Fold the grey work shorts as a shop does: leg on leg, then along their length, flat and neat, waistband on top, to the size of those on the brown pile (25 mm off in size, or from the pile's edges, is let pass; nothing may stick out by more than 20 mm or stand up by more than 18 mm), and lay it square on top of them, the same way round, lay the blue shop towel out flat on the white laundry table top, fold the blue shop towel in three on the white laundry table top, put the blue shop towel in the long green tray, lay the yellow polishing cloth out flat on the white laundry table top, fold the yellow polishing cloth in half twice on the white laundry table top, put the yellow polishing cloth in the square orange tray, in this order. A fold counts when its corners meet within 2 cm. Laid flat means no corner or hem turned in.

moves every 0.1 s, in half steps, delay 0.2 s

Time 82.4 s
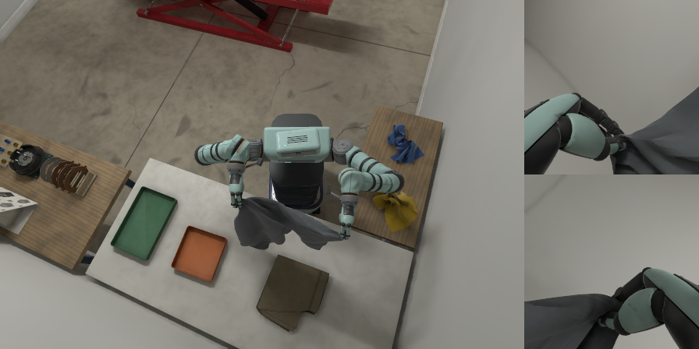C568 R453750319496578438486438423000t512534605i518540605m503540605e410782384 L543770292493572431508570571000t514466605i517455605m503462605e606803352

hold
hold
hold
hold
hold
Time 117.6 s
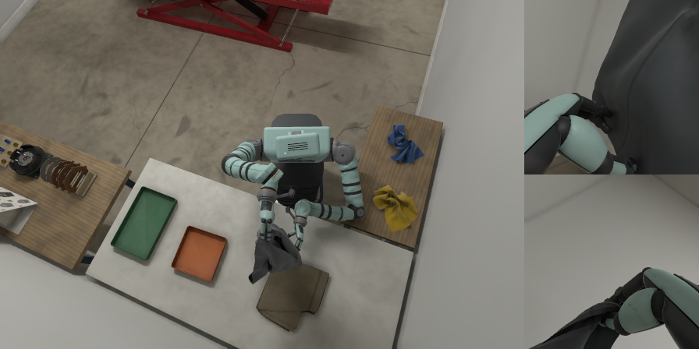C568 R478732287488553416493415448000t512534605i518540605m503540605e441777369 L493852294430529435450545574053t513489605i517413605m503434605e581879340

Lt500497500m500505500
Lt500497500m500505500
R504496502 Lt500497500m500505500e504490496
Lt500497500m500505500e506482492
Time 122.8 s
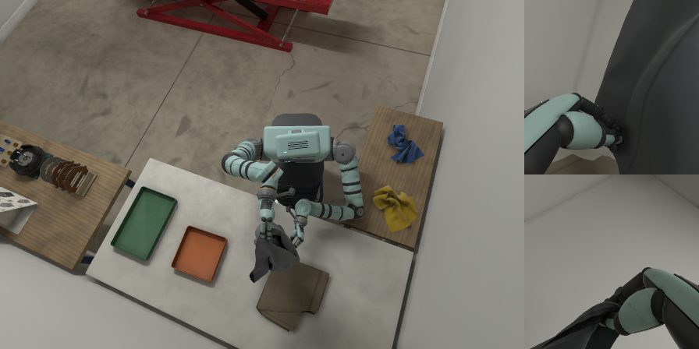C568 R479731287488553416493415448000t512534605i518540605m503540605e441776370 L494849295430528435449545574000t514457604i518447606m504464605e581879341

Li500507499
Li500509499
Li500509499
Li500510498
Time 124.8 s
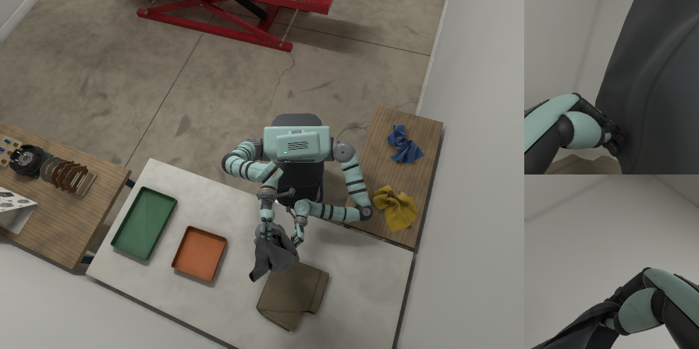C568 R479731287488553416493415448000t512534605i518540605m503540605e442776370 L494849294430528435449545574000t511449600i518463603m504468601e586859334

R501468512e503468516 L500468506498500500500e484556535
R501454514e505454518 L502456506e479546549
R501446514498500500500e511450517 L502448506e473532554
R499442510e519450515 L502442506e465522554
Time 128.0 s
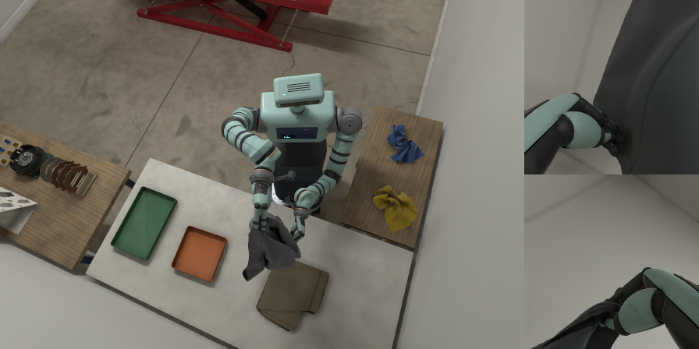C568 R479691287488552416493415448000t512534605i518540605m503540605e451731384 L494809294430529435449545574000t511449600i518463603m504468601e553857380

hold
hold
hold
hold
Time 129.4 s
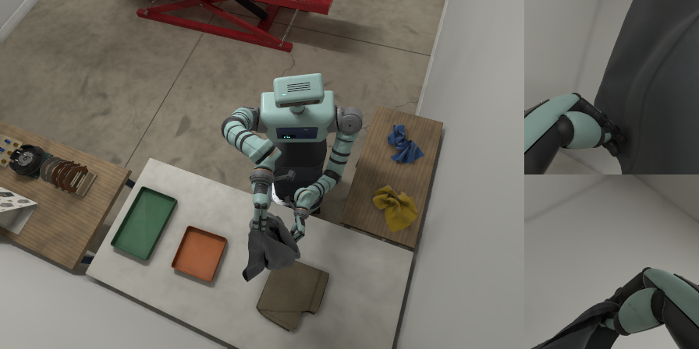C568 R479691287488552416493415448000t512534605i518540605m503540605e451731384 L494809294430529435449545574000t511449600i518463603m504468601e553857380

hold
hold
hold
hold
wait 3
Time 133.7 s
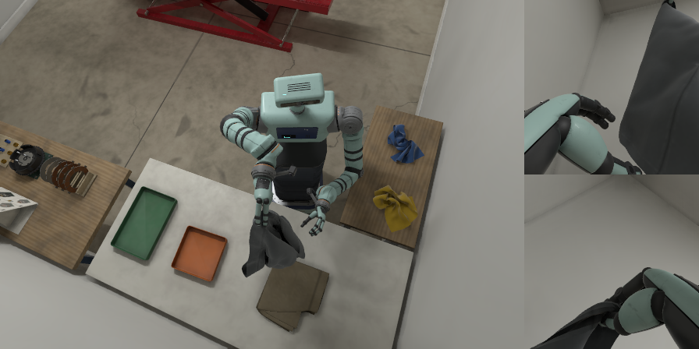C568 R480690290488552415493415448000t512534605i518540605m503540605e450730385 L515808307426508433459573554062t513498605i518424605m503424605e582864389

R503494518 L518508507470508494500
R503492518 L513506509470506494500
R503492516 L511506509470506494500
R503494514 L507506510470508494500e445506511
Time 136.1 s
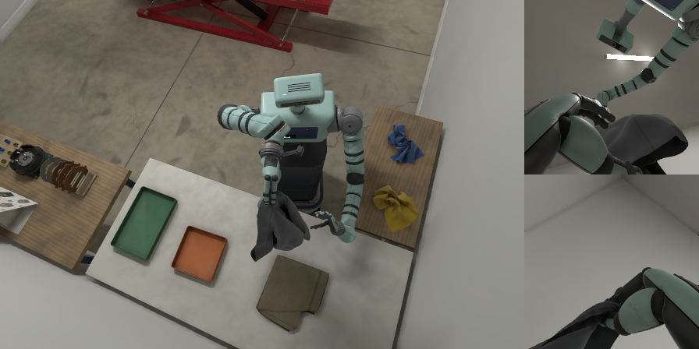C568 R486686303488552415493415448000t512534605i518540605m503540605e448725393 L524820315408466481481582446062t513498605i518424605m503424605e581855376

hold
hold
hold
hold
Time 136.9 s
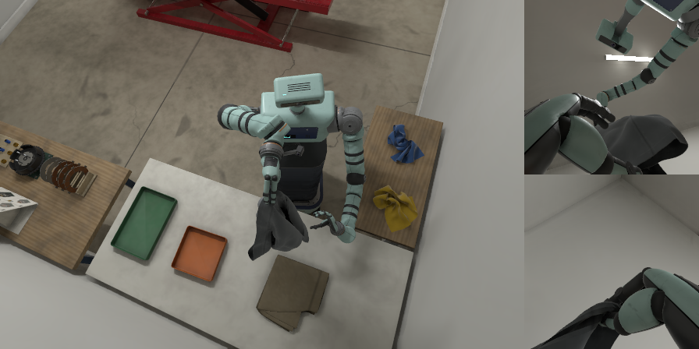C568 R486686303488552416493415448000t512534605i518540605m503540605e448725393 L524819315408467481481582446062t513498605i518424605m503424605e581855376

L498496504
hold
hold
hold
hold
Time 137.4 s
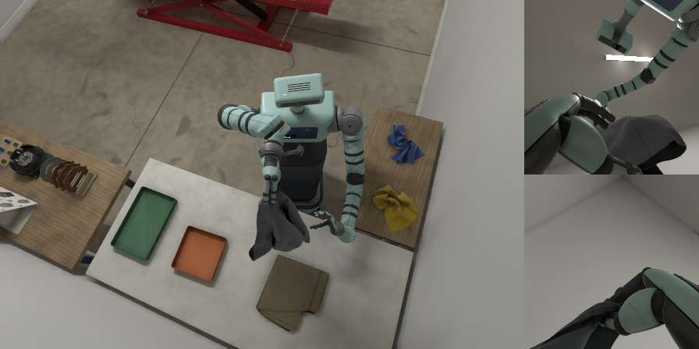C568 R486686303488552415493415448000t512534605i518540605m503540605e448725393 L523819315408467481481582446062t513498605i518424605m503424605e581855376

hold
hold
hold
hold
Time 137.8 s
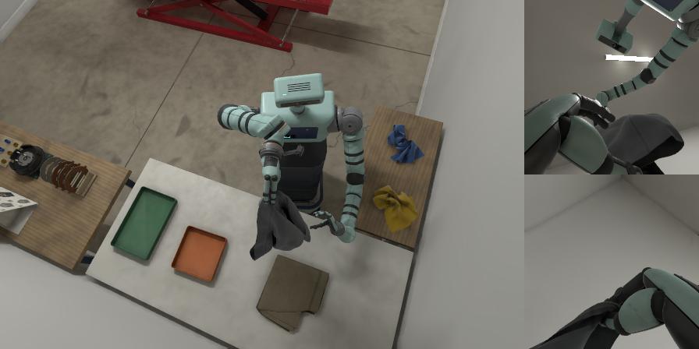C568 R486686303488552415493415448000t512534605i518540605m503540605e448725393 L523819315408467481481582446062t513498605i518424605m503424605e581855376

hold
hold
hold
hold
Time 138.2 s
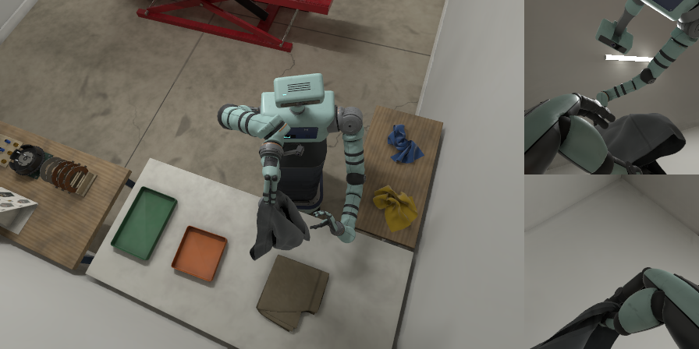C568 R486686303488552415493415448000t512534605i518540605m503540605e448725393 L523819315408467481481582446062t513498605i518424605m503424605e581855376

hold
hold
hold
hold
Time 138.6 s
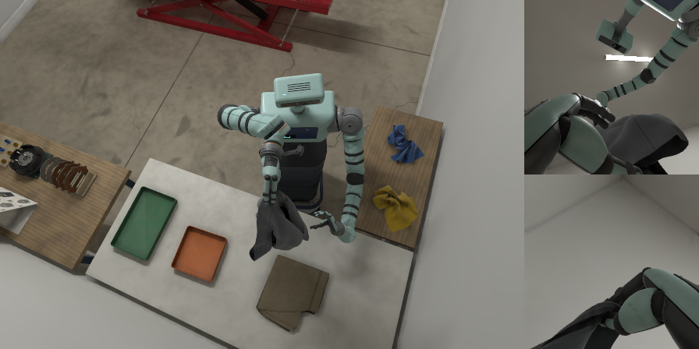C568 R486686303488552415493415448000t512534605i518540605m503540605e448725393 L523819315408467481481582446062t513498605i518424605m503424605e581855376

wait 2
L490498501498502504500
L480498499495506510500
L470498496493508516500
L462498494493510518500
L460498496493512518500
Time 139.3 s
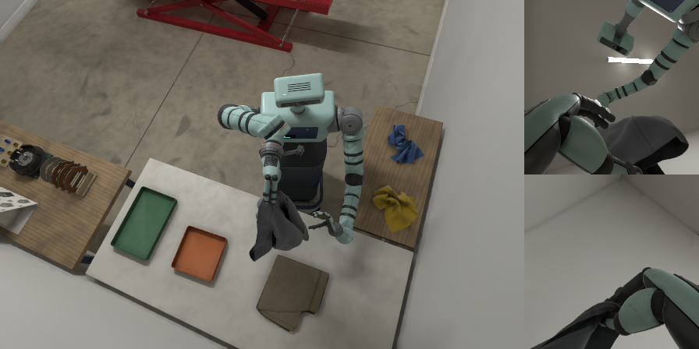C568 R486686303488552415493415448000t512534605i518540605m503540605e448725393 L521820315409463484477581445062t513498605i518424605m503424605e578854374

L462498498491512519500
L468498500491510519500
L474496502493510518500
L478490507495506510500
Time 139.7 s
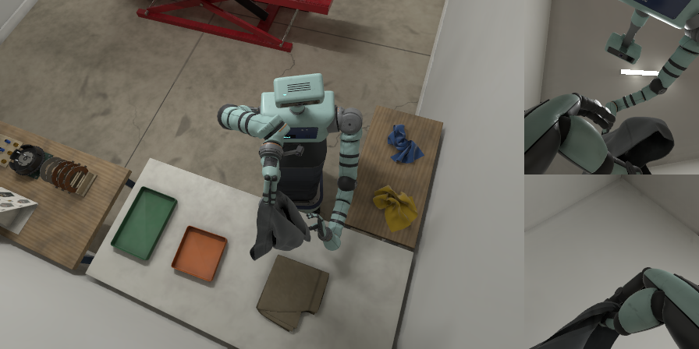C568 R485686303488552416493415448000t512534605i518540605m503540605e448725393 L513820314414449494461572443062t513498605i518424605m503424605e567847367

L479482509
L479476509
R502496506 L483474509
L490474507
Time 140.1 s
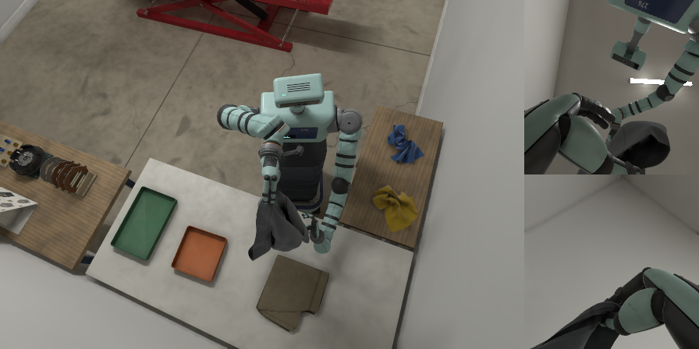C568 R485686303488552416493415448000t512534605i518540605m503540605e448725393 L508818314419442500452567443062t513498605i518424605m503424605e559841363

L496476506
L500480508
L501482510
L505484512
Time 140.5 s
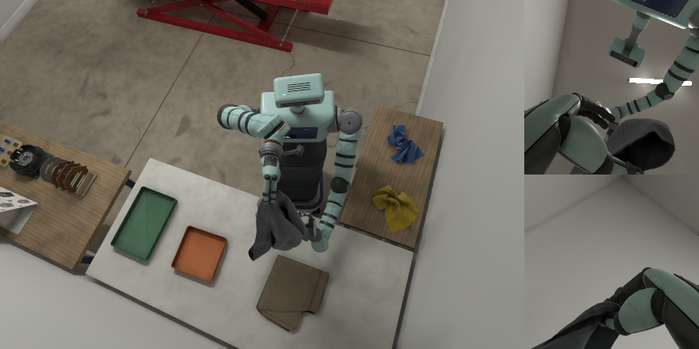C568 R485686303488552415493415448000t512534605i518540605m503540605e448725393 L505813315419442500452567443062t513498605i518424605m503424605e559842363

L507486516
L507488514
L505490510
L504494508
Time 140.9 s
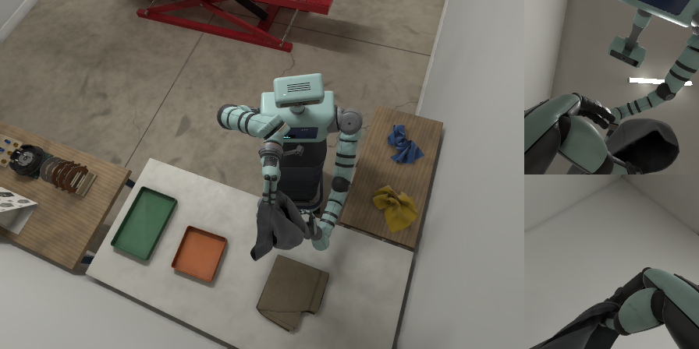C568 R485686303488552415493415448000t512534605i518540605m503540605e448725393 L505811317419442500453567443062t513498605i518424605m503424605e561845366

hold
hold
hold
hold
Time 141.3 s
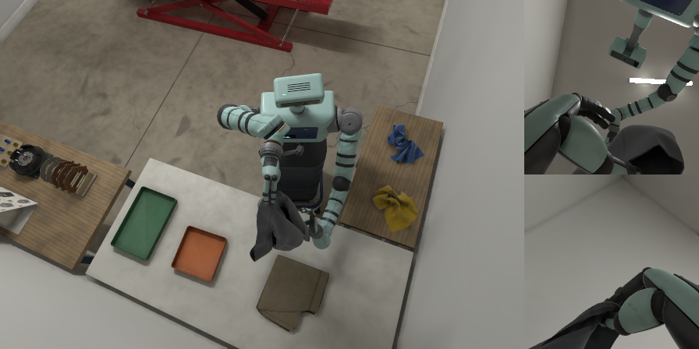C568 R485686303488552415493415448000t512534605i518540605m503540605e448725393 L506810318419442500453567443062t513498605i518424605m503424605e562846367

hold
hold
hold
hold
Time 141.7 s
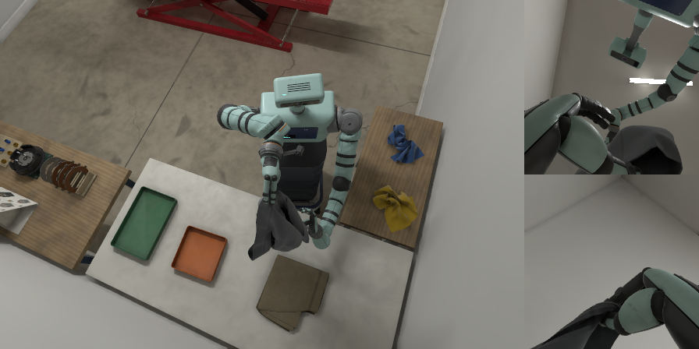C568 R485686303488552415493415448000t512534605i518540605m503540605e448725393 L506810318419442500452567443062t513498605i518424605m503424605e562846367

hold
hold
hold
hold
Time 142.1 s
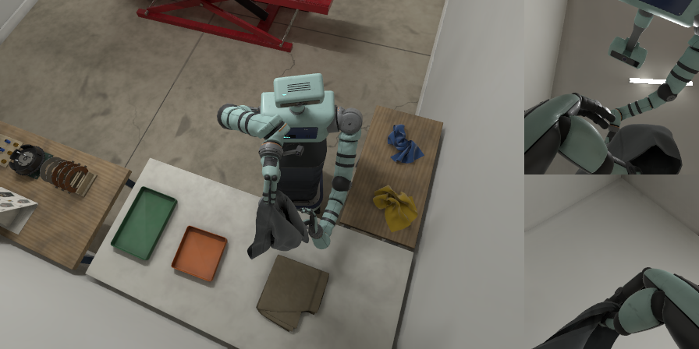C568 R485686303488552415493415448000t512534605i518540605m503540605e448725393 L506810318419442500452567443062t513498605i518424605m503424605e562846367

hold
hold
hold
hold
hold
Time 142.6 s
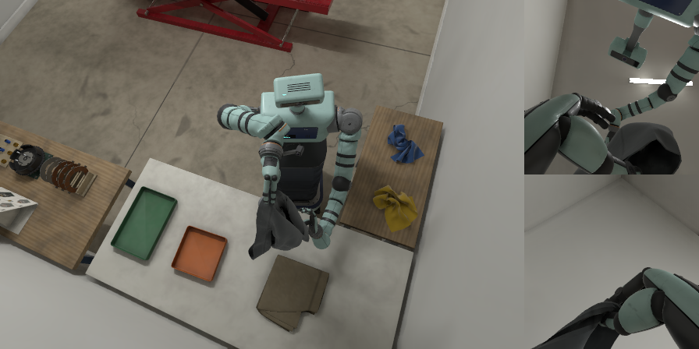C568 R485686303488552415493415448000t512534605i518540605m503540605e448725393 L506810318419442500452567443062t513498605i518424605m503424605e562846367

hold
hold
hold
hold
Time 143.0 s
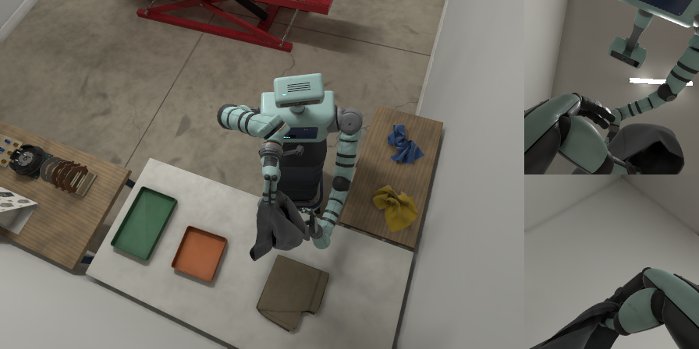C568 R485686303488552415493415448000t512534605i518540605m503540605e448725393 L506810318419442500452567443062t513498605i518424605m503424605e562846367

hold
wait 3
L498494502t500497500i500505500m500505501
L496490502
L496488504i500505500m500505500
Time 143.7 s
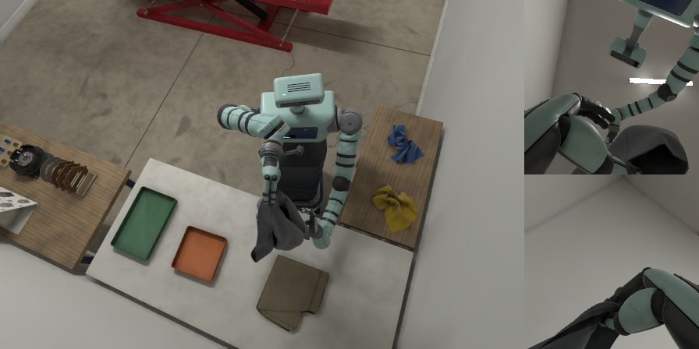C568 R485686303488552415493415448000t512534605i518540605m503540605e448725393 L506810318419442500452567443062t513498605i518424605m503424605e562846367

L496490504t500497500i500505500m500505500
L496490502i500505500m500505500
L496490502t500497500i500505500m500505500
L496490502t500497500i500505500m500505500
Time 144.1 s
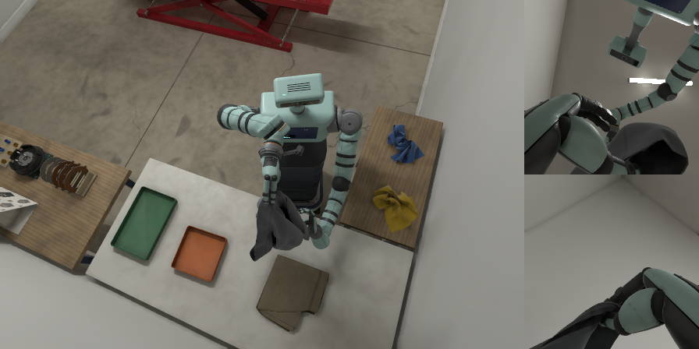C568 R485686303488552415493415448000t512534605i518540605m503540605e448725393 L505808318419442500452567443053t513495605i518430605m503430605e561846366

L494492502i500505500m500505500
L494494502t500497500i500505500m500506500
L492496502t500497500i500505500m500506500
L492498502t500496500i500505500m500506500
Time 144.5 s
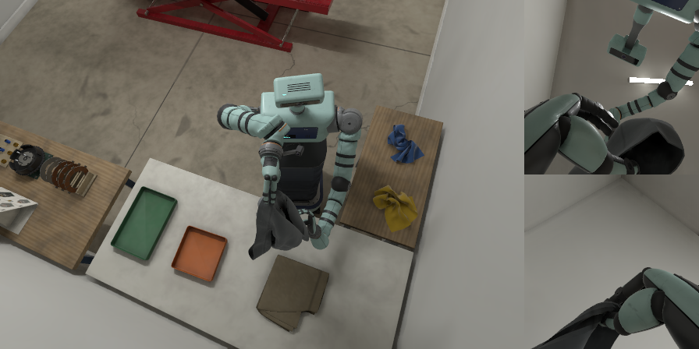C568 R485686303488552415493415448000t512534605i518540605m503540605e448725393 L504807317419442500452567443043t513492605i518436605m503436606e560845366

L494498502t500496500i500505500m500506500
L494496500t500495500i500505500m500506500
L494496500t500495500i500505500m500506500
L496496502t500494500i500506500m500506500
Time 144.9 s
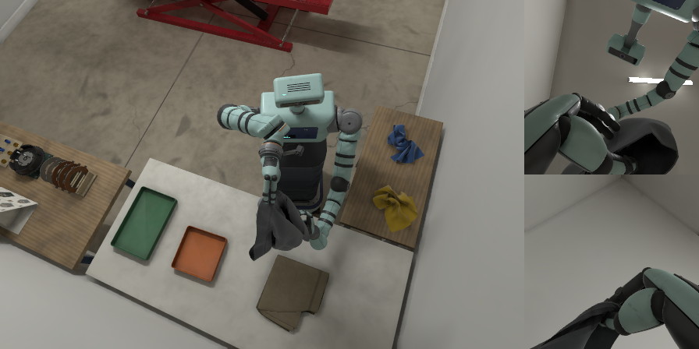C568 R485686303488552415493415448000t512534605i518540605m503540605e448725393 L502807317419442500452567443032t513488605i518442605m503444606e559844365

Lt500494500i500506500m500506500
Lt500493500i500506500m500506500
Lt500493500i500506500m500506500
Lt500493500i500506500m500506500
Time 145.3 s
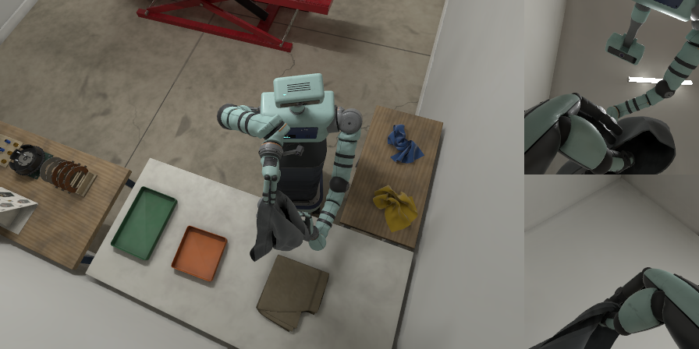C568 R485686303488552415493415448000t512534605i518540605m503540605e448725393 L501807316419442500452567443019t513482605i518449606m503451606e558843364

Lt500493499i500506499m500506499
Lt500493499i500507498m500506499
L502496504t500494500
Lt500495500
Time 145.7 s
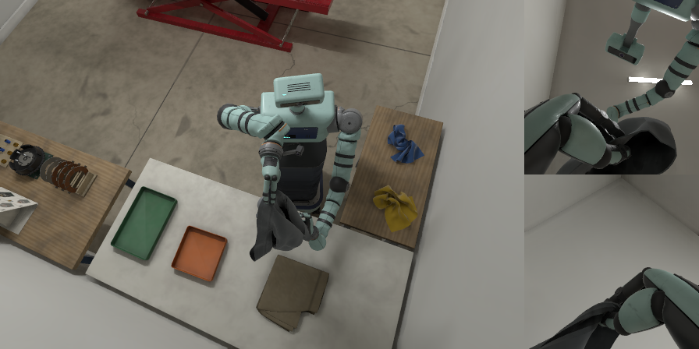C568 R485686303488552415493415448000t512534605i518540605m503540605e448725393 L501807316419442500452567443004t513474605i518456606m503458606e558843364

Lt500494500
Lt500492499i500503499
hold
Lt500497499
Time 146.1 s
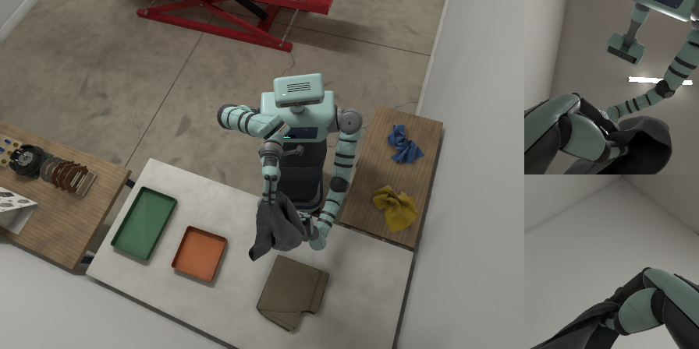C568 R485686303488552415493415448000t512534605i518540605m503540605e448725393 L501807316419442500452567443000t513470605i518458605m503461605e558843364

Lt500488496i499505498m501504498
Lt502475490i498513494m501508496
Lt504465481i497520489m502512493
Lt505464479i498522487m501512492
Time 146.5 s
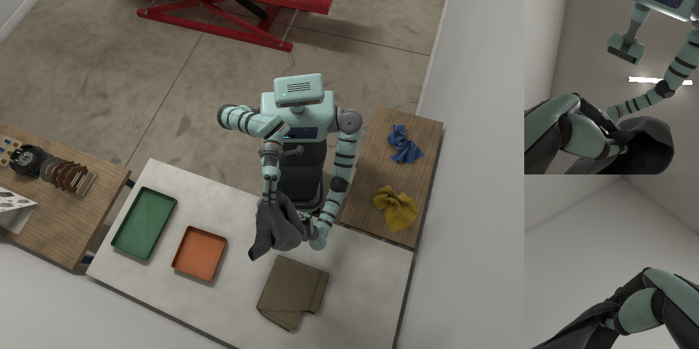C568 R485686303488552415493415448000t512534605i518540605m503540605e448725393 L501807316419442500452567443000t513469605i518458605m503461605e558843364

hold
hold
hold
hold
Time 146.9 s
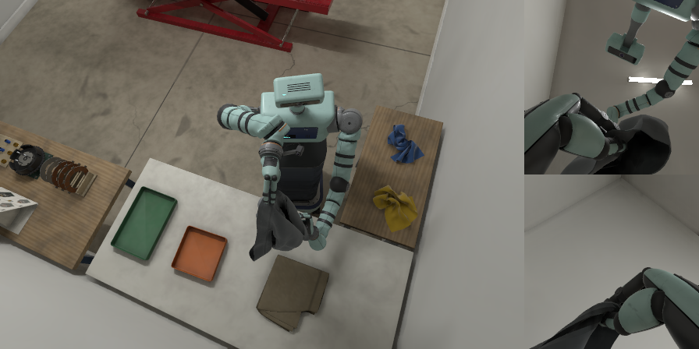C568 R485686303488552415493415448000t512534605i518540605m503540605e448725393 L501807316419442500452567443000t513466605i518458605m503463605e558843364

hold
hold
hold
hold
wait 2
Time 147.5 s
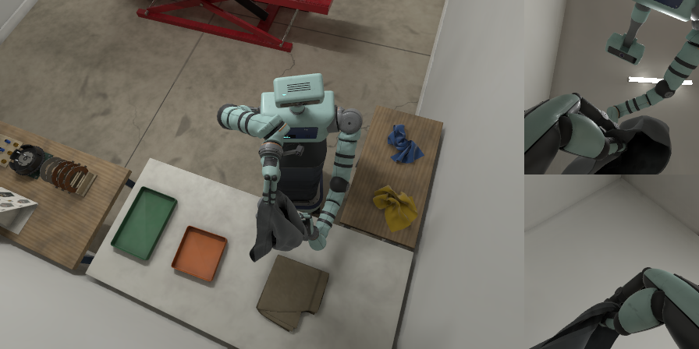C568 R485686303488552415493415448000t512534605i518540605m503540605e448725393 L501807316419442500452567443000t513466605i518458605m503463605e558843364

hold
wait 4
R490502507502500498500 L514488499502502498500
R475508511504498498500 L529476492504502494500
R463516514504496498500 L541466486507502490500
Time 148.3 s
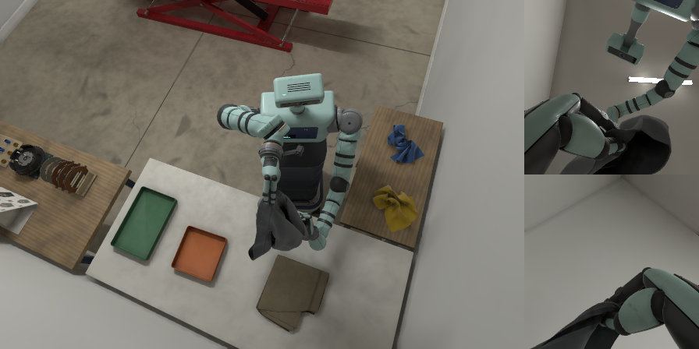C568 R485686303488552415493415448000t512534605i518540605m503540605e448725393 L501807316419442500452567443000t513466605i518458605m503463605e558843364

R455522517504496496500 L551460483507504488500
R451522515506498496500 L553458485509504489500
R453522513508498496500 L551456487509504489500
R457526511508496496500 L549456487509504489500
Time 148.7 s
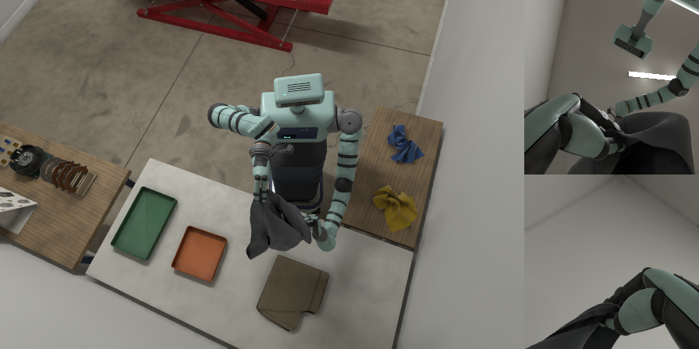C568 R478690306491555417493416446000t512534605i518540605m503540605e438725396 L510801312415448499456573447000t513466605i518458605m503463605e565843363

R459530512506496496500 L547456489509502490500
R463530512506498498500 L541454488509502490500
R465530514506498498500 L535452488509504489500e523480489
R467532514508496496500 L529448492509504489500
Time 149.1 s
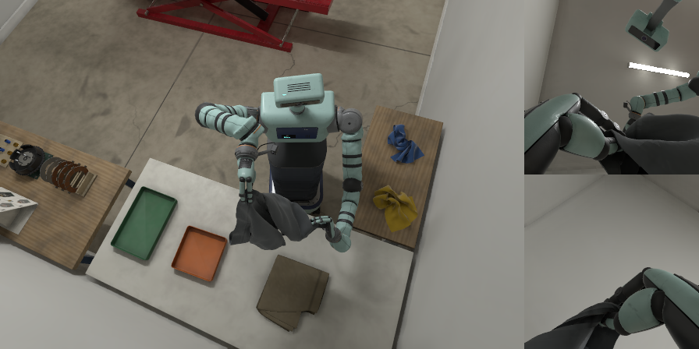C568 R468697308494559419492419442000t512534605i518540605m503540605e425728398 L521792309410456498462580453000t513466605i518458605m503463605e574841362

R469532514508496496500 L522448493509504488500
R469532514506496496500 L518448493509504489500
R469534514504494496500 L514448495509502490500
R469536516504494496500 L512446497509502490500
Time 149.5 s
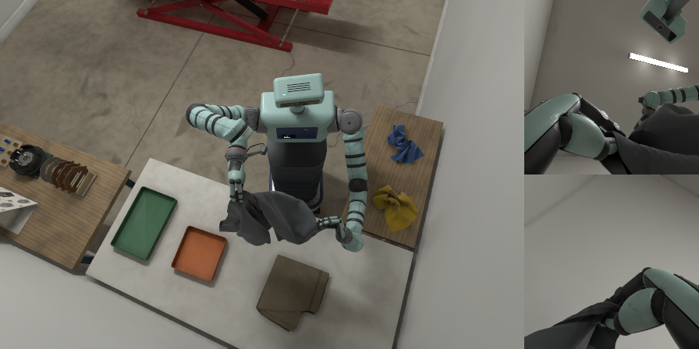C568 R461705310497563422492422438000t512534605i518540605m503540605e416732401 L527782306406465499468586460000t513466605i518458605m503463605e580836359

R467538516504492494500 L510440499507502488500
R467540516504492494500 L510436499507502490500
R469542516504492496500 L508432496509504490500
R471544514504492496500 L508432494509504490500
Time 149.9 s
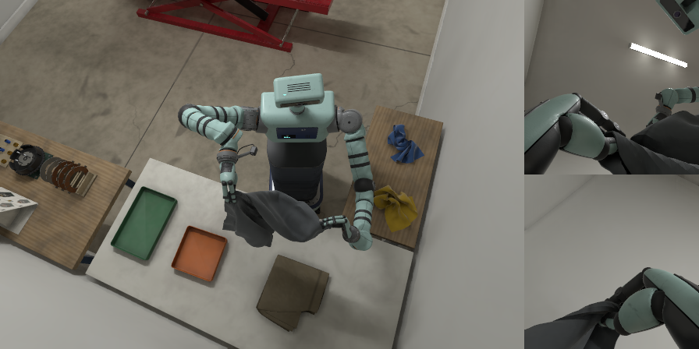C568 R454714313503564424492424436000t512534605i518540605m503540605e406738404 L530771304404473499475591466000t512466605i518458605m503463605e584829356

R473546512504492494500 L506432494509502490500
R475546513504492494500 L506432496509502490500
R477548513504492496500 L506432498507502490500
R481550511504490496500 L506434498507502490500
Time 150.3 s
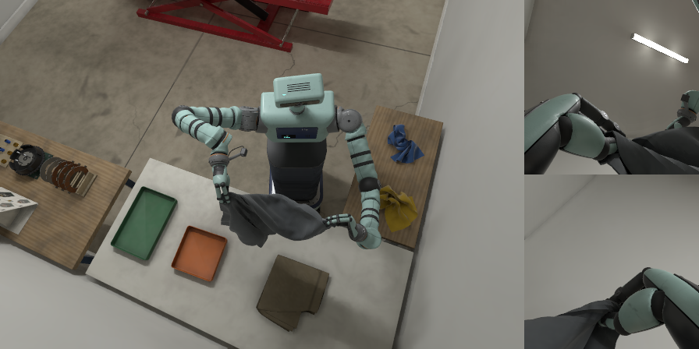C568 R447725315510566425493426433000t512534605i518540605m503540605e396746409 L531756303402481500482594472000t512466605i518458605m503463605e587818353

R485550511504490494500 L506434498509502489500
R487550509504492494500 L506436498509502489500i498521488
R492550508504492496500 L504440500507502490500
R496548508502490496500 L500442502506502492500
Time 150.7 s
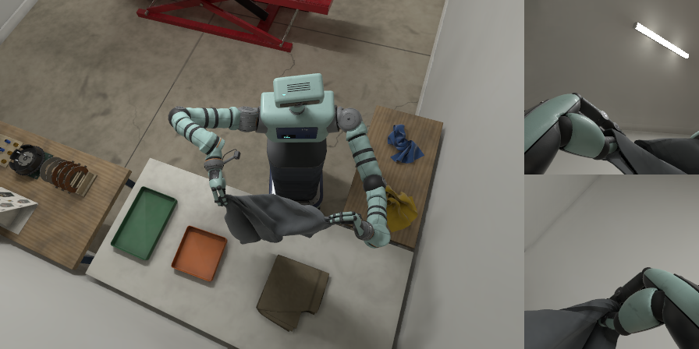C568 R442737317518567428495428431000t512534605i518540605m503540605e390753413 L533742301401490502490597478000t513464604i518459605m503463605e589806350

R502548508498488496500 L498444504506502492500i498521488
R506548506496488498500 L494448508506500492500
R508548504496486498500 L487450509506500492500
R512548507496486498500 L485450513504502492500
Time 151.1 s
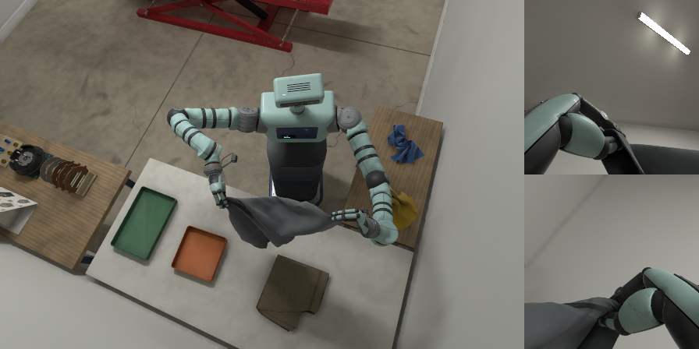C568 R441749318525567430498428431000t512534605i518540605m503540605e386760417 L533730301400497504496599483000t513464604i517459605m503463605e588793349

R516550505496486498500 L479452519504502492500
R518550507496486498500 L473452520506502494500
R519550509494486498500 L471452520506502494500
R524548507494486496500 L469454522504500492500
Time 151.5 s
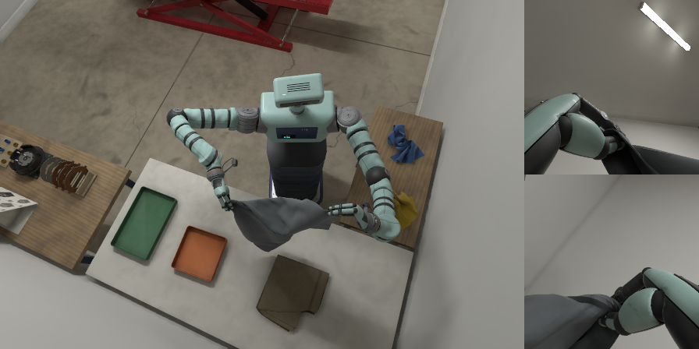C568 R444760319533564430504425433000t512534605i518540605m503540605e383764419 L528720303400503506502599487000t513464604i518459605m503463605e586783350

R526548504496488496500 L466456524504500492500
R522538503496490498500 L471464520504502494500
R518530503498492500500 L477472517504502496500
R518526503498492500500 L479476517
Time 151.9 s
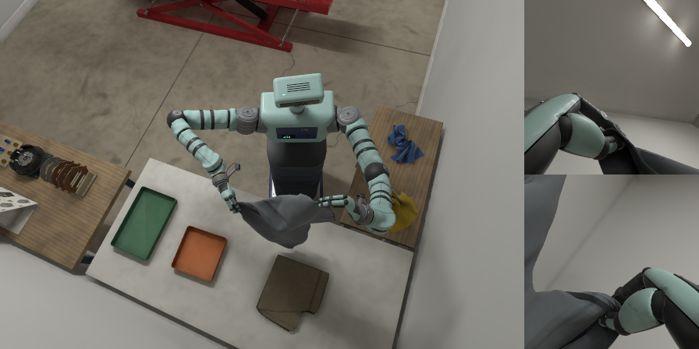C568 R448772319541560432508423437000t512534605i518540605m503540605e382767419 L521710307401509507508599491000t513464604i518459605m503463605e582775351

R518526503496492500500 L479476517502500498500
R522536503496492498500 L469472522504500494500
R530546504496488496500 L454466533504502492500
R532554504494488496500 L449464541504502492500
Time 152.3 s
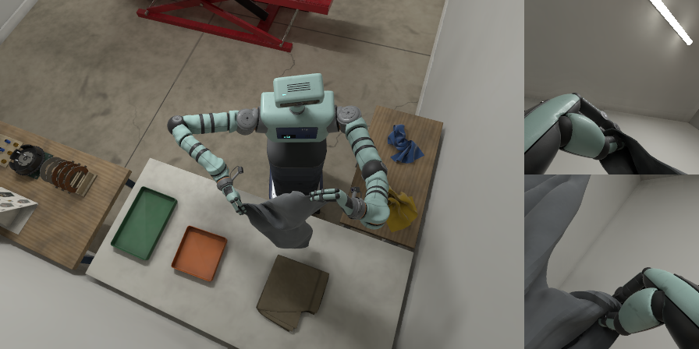C568 R452779319545559433512422439000t511534605i518540605m503540605e380775415 L515705310401511509511599494000t513464604i518459605m503463605e579771351

R536554502494488498500 L449464543504502494500
R532542500496490498500 L460470534504502494500
R528528500496492498500 L473478522504500496500
R518514503 L487486513
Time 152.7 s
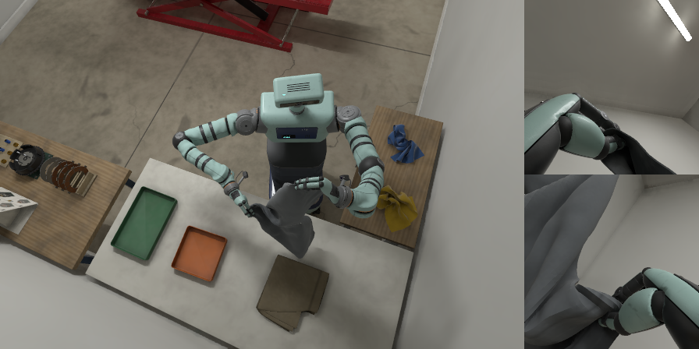C568 R459791319553555435516419443000t511534605i518540605m503540605e379797407 L504698318402516511516599497000t513464604i518459605m503463605e575765353

R508504502 L500494508500500500500
hold
hold
R502496504
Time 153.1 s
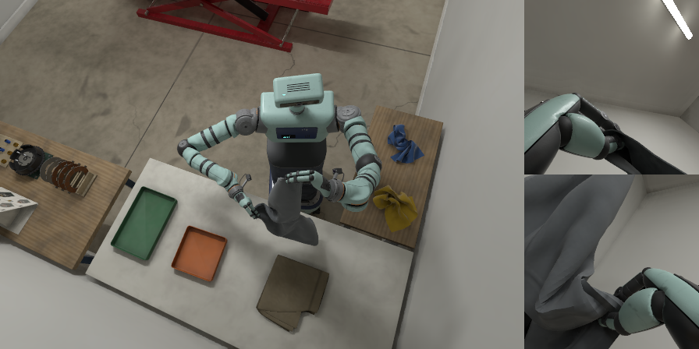C568 R463795318555554436517418445000t511534605i518540605m503540605e381806404 L500696321402518511518598499000t513464604i518459605m503463605e573762354

hold
hold
hold
hold
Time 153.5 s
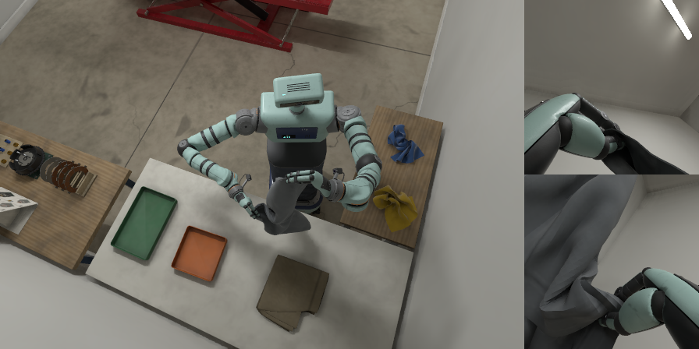C568 R463795319555554436517418445000t511534604i518540605m503540605e381806404 L500696321402518511518598498000t513464604i518459605m503463605e573762354

R506504500498500500500
R510514499496498498500
R512524499494498496500
R512530499492500496500
